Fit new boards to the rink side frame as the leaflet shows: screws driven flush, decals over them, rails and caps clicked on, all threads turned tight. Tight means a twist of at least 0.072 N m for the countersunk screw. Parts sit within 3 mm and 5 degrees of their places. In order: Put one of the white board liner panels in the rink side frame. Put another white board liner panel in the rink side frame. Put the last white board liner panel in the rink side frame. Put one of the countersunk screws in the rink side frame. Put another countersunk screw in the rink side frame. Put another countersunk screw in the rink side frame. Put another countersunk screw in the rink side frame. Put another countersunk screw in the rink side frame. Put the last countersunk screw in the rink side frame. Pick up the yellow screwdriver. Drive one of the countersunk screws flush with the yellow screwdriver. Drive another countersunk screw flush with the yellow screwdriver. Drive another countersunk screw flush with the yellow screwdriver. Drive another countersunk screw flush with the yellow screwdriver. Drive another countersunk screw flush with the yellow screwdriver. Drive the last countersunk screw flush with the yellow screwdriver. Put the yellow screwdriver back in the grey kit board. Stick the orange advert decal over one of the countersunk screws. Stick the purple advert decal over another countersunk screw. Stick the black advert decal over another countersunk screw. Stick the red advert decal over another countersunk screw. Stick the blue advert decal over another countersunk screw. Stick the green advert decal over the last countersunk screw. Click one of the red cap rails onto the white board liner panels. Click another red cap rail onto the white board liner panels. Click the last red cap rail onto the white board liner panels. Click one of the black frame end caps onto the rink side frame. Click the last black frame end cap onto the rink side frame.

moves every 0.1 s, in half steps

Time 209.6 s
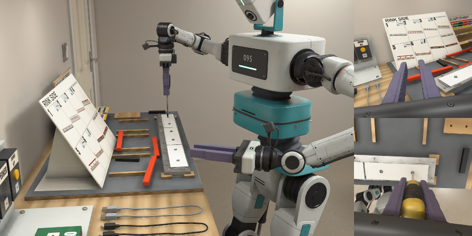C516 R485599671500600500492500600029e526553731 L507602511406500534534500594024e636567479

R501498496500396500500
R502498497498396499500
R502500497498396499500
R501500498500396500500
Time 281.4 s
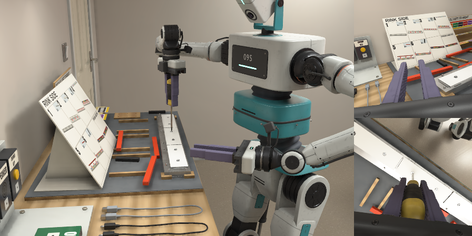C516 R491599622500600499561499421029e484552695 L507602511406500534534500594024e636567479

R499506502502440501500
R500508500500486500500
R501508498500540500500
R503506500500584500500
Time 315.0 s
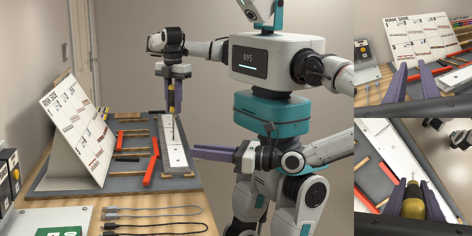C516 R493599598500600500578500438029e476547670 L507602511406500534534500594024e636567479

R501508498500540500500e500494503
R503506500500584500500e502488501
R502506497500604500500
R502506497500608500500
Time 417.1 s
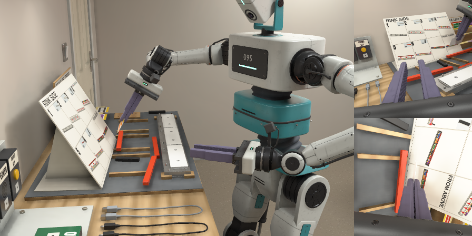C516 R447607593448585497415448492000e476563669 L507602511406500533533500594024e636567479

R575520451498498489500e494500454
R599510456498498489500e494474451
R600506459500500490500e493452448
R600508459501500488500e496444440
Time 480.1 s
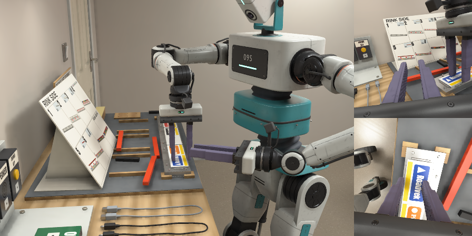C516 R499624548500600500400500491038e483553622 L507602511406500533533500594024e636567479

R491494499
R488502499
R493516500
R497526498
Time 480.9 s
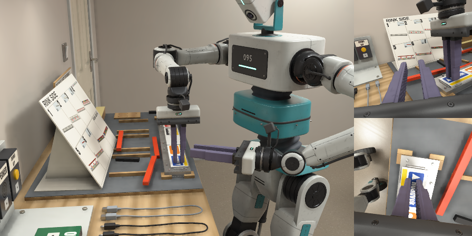C516 R497624543501600500400501491011e486553617 L507602511406500533533500594024e636567479

R503510480
R501520496
R498504513
R497494535
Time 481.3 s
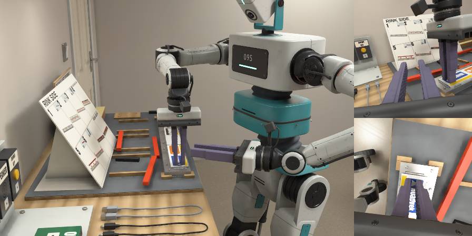C516 R498625541500600500400500491011e487554616 L507602511406500533533500594024e636567479

R493490567
R491494583
R495510558
R499520522
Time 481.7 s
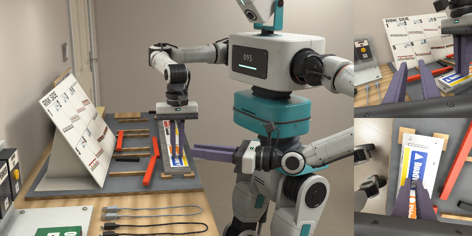C516 R496625555500600499400500491011e480553629 L507602511406500533533500594024e636567479

R502516501
hold
hold
R496488505502500501503
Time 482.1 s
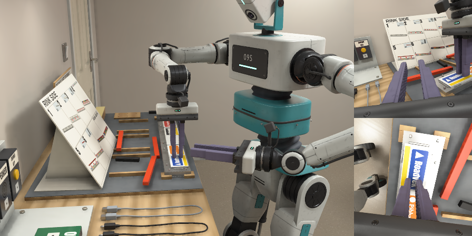C516 R496625555500600499400500491011e480553629 L507602511406500533533500594024e636567479

R488468516500500503500
R467464542498500506500
R451480571497500510500
R439490584498500513500
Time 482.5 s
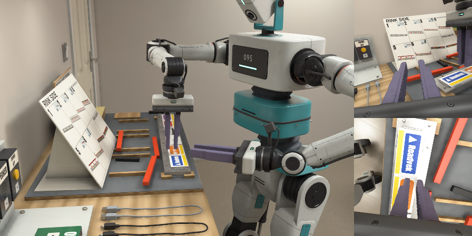C516 R490620564495600499401495491014e477550638 L507602511406500533533500594024e636567479

R436492587501500513500
R436492587502500514500
R437492586499500514500
R437492586499500514500
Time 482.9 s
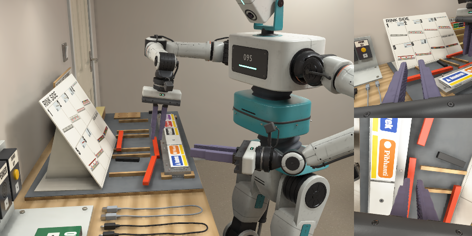C516 R476618583484599497402484491014e475548659 L507602511406500533533500594024e636567479

R436492587501502513500e509486586
R436492587501502513500
R437490586499500514500
R437492586499500514500
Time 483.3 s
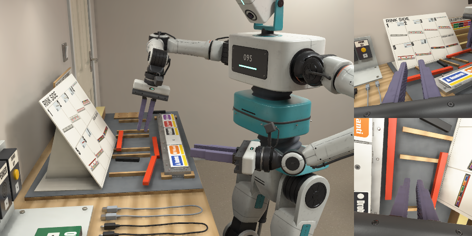C516 R462616601474597497404474491014e478546679 L507602511406500533533500594024e636567479

R436492587502500514500
R437492586502500514500
R437492586499500514500
R436490587499500514500
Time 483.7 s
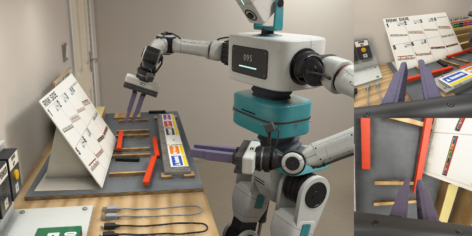C516 R448614620464593496407464491014e485548697 L507602511406500533533500594024e636567479

R436490587499502514500
R437492586499502514500
R437492586499500514500
R437490586499500514500
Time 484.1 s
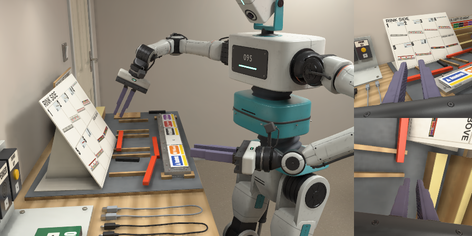C516 R434612639455589496411455492014e496551711 L507602511406500533533500594024e636567479

R436490587499500514500
R437490586499500514500
R439490587499500514500
R439490587499500514500
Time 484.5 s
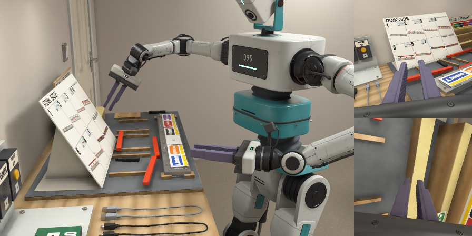C516 R421610658446584495417446492014e505553719 L507602511406500533533500594024e636567479

R436490587499500514500
R436490587498502516500
R439490587498502516500
R441490584499500514500
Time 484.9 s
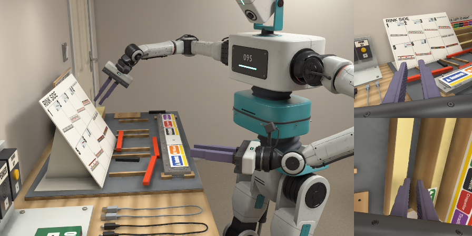C516 R407608677437577494423437493014e511554724 L507602511406500533533500594024e636567479

R442490579499500514500
R454492563499500512500
R470494545500500507500
R485496521
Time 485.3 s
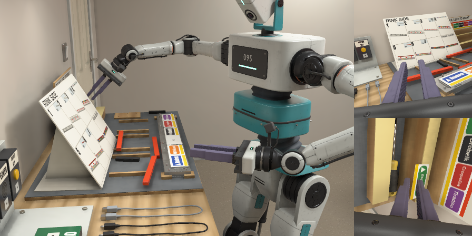C516 R397606691431572493428431493014e513554724 L507602511406500533533500594024e636567479

hold
hold
hold
hold
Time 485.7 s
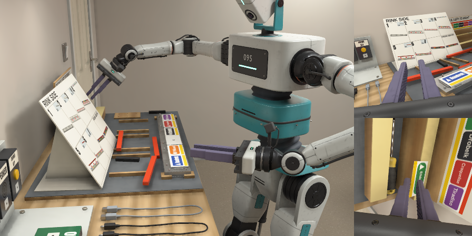C516 R396606691431572494428431493014e512554724 L507602511406500533533500594024e636567479

R491510499
R481520499
R480524497
R482518497
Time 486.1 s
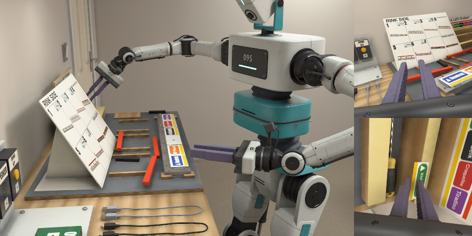C516 R394609691431572494428431493014e510554723 L507602511406500533533500594024e636567479

R486502499
R488488499
R488486499
R484490498
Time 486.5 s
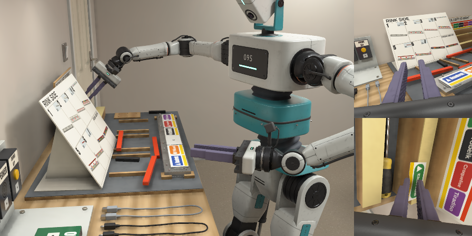C516 R391608691431572494428431493015e508554721 L507602511406500533533500594024e636567479

R486504499
R491516499499500502486
R500510500
hold
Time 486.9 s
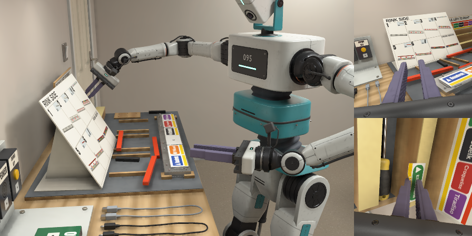C516 R389610691431572494428431494001e506555720 L507602511406500533533500594024e636567479

hold
hold
hold
R500486500
R500478500
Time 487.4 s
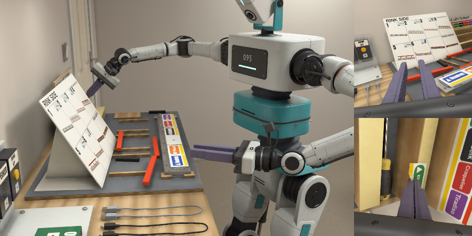C516 R390610691432573494428431493000e506555720 L506602511406500533533500594024e636567479

R497470500
R497462500
R497458500
R497454500
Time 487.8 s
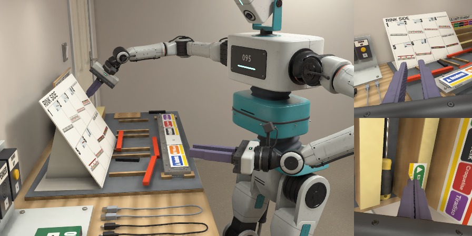C516 R390610691434575494425434493000e506554720 L506602511406500533533500594024e636567479

R496450499
R496446499
R496442499
R496438499
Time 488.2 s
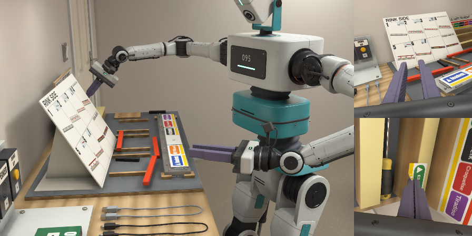C516 R390610691436576494424435493000e505554720 L506602511406500533533500594024e636567479

R493434500
R491432499
R506488502
R498502503
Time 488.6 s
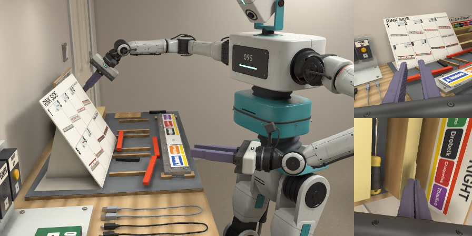C516 R389601691431572493428431494000e506553720 L507602511406500533533500594024e636567479

R499500502
hold
hold
hold
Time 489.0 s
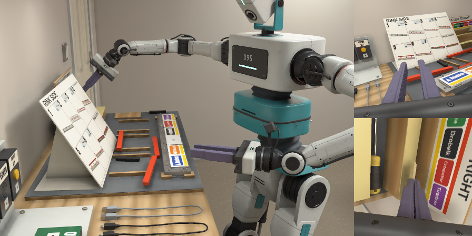C516 R389600691431572493429430494000e506554720 L507602511406500533533500594024e636567479

hold
hold
R524498478501500498500
R547496455501500496500
R565492441500500493500
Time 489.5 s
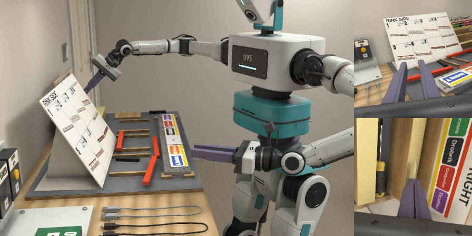C516 R394600686432573494428431493000e508554722 L507602511406500533533500594024e636567479

R574490433500500490500
R576492429501500488500
R578492428503500490500
R578494428500500490500
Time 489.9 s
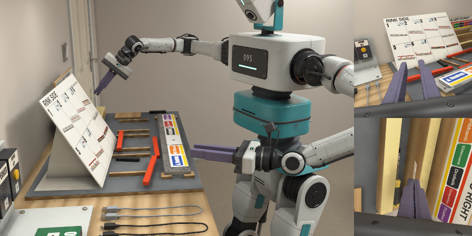C516 R410598671437577495423436493000e510553723 L507602511406500533533500594024e636567479

R578494428500500490500
R580494427501500488500
R579494426501500488500
R579496426500500490500
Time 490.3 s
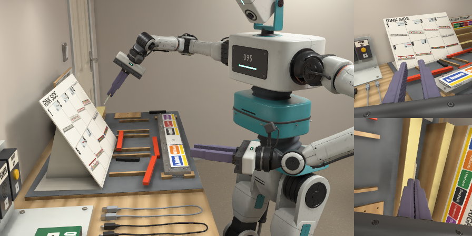C516 R427596656442581495419442493000e507553721 L507602511406500533533500594024e636567479

R579500426500500490500e466486475 Le500502500
R579504426501500488500
R579510426501500488500
R579520429501500488500
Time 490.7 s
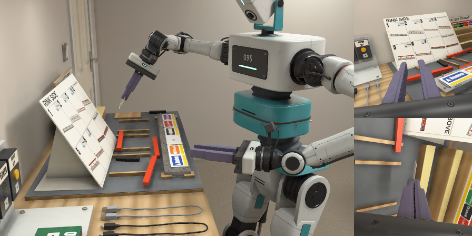C516 R444597640448585496415447493000e499550715 L507602511406500533533500594024e636567479

R576524429500500490500
R576524429500498490500
R576526429501498491500
R576528429501500491500
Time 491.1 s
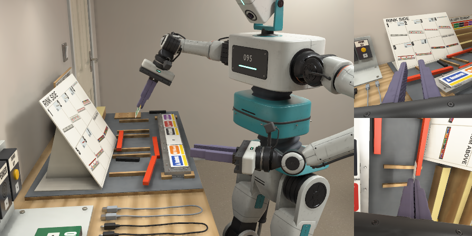C516 R461602625453588496412453492000e489549702 L507602511406500533533500594024e636567479

R576528429500500490500e451492417
R576526429500500490500e456490408
R576524429500500490500
R576526429500500490500
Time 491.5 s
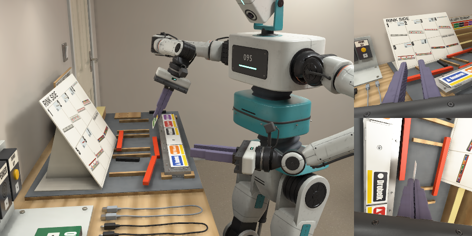C516 R478608609459591497409459492000e478548682 L507602511406500533533500594024e636567479

R573524434500500490500
R558520448500500493500
R539514464499498494500
R521508481
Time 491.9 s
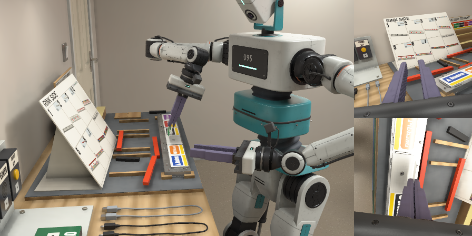C516 R490612599463593497407463492000e475550663 L507602511406500533533500594024e636567479

R508502493500500497500
hold
hold
R502514501
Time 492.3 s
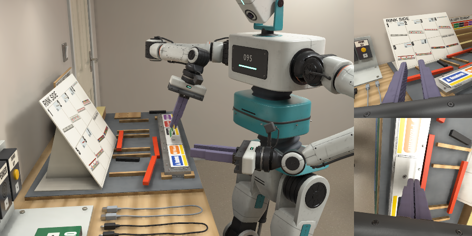C516 R492613597465594497407465492000e475550662 L507602511406500533533500594024e636567479

R505526504
R510530503500500490500
R516526502501500481500
R514524501502500474500
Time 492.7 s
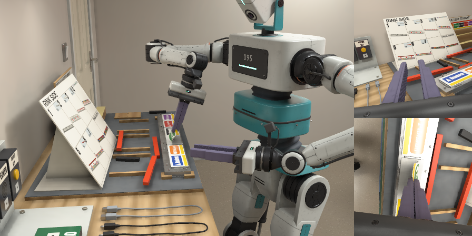C516 R494618598472596498404471492000e475554664 L507602511406500533533500594024e636567479

R510524500501500471500
R503520500502500474500
R500516500502500477500
R498514499501500486500
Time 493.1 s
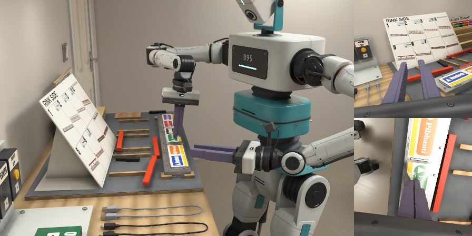C516 R495623597491600499401491492000e475558669 L507602511406500533533500594024e636567479

R500512500
hold
hold
hold
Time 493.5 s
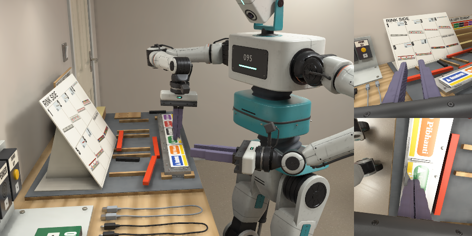C516 R495624597493600499401493492000e475559669 L507602511406500533533500594024e636567479

R499500502500500493500
R499498502501500486500
R497500500501500488500
R500504500
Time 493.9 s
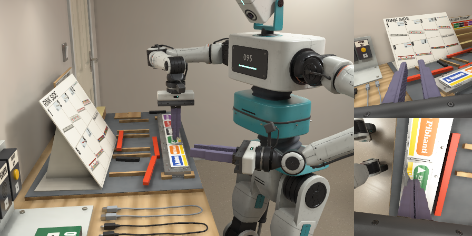C516 R495624598500600500400500492000e476559671 L507602511406500533533500594024e636567479

R502510501
R500516500
R500520500
R500524500
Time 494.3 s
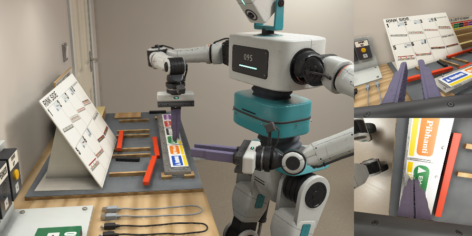C516 R495625598499600500400499492000e476560670 L507602511406500533533500594024e636567479

hold
hold
R500510500
R500498500e499492504
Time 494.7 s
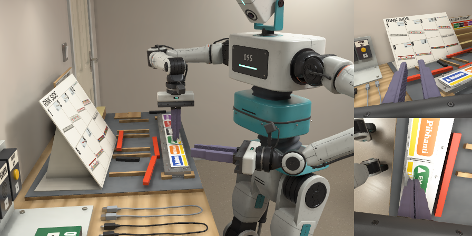C516 R495625598500600500400500492000e476560670 L507602511406500533533500594024e636567479

R500496500
hold
hold
R500496500500500500538
hold
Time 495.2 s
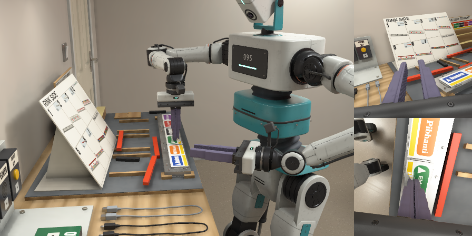C516 R495625598500600500400500492000e476559670 L507602511406500533533500594024e636567479

hold
hold
hold
R500500500
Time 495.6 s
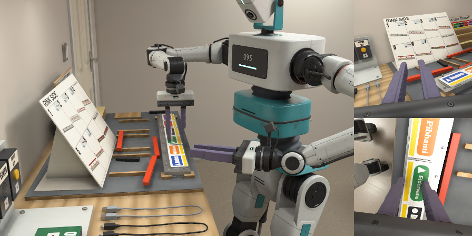C516 R495624598500600500400500492038e476558671 L507602511406500533533500594024e636567479

R500496500
R498492499
R494492498500500500473
R488498499
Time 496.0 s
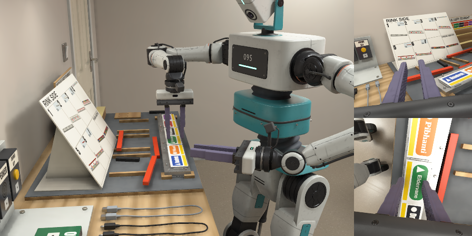C516 R494623597500600500400500492036e476558670 L507602511406500533533500594024e636567479

R488510499
R496524499
R500518493
R503498480
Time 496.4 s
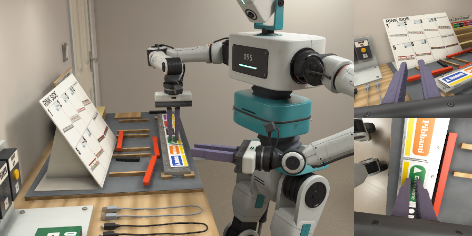C516 R493625597500600500400500492011e476559670 L507602511406500533533500594024e636567479

R503492465
R503492462
R503504472
R502520487
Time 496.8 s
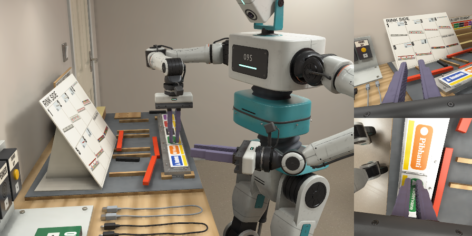C516 R493624590500600500400500492011e475559663 L507602511406500533533500594024e636567479

R501514506
R498498523
R495492554
R493492581
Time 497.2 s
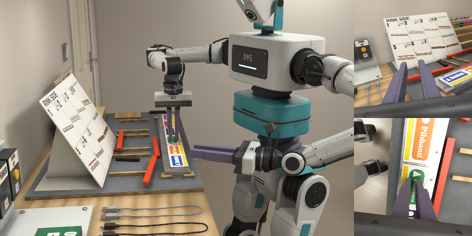C516 R493624597500600500400500492011e475559668 L507602511406500533533500594024e636567479

R496502574
R497516538
R499520509
R500514500
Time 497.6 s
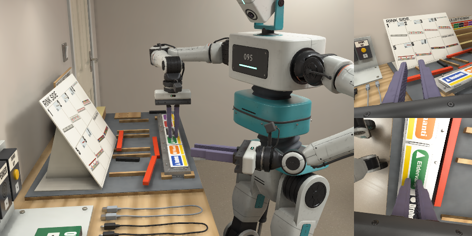C516 R492625605500600500400500492011e478559679 L507602511406499533533500594024e636567479

hold
hold
hold
R496490499500500500515
R484468498
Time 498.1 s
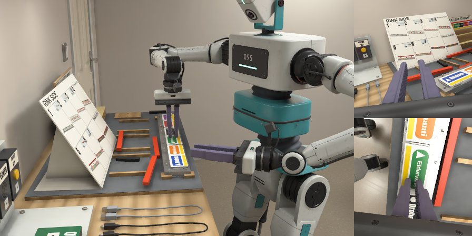C516 R492624605500600500400500492011e478559679 L507602511406500533533500594024e636567479

R450462493
R420472491
R403482491e498484493
R401484490
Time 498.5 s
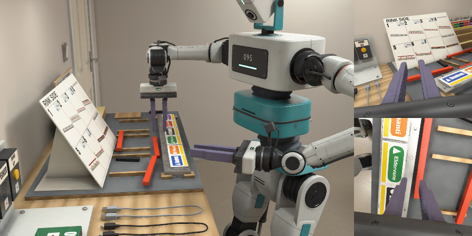C516 R477618603500600500400500492026e477555678 L507602511406500533533500594024e636567479

R401484490
R401484490
R401486490
R407486489
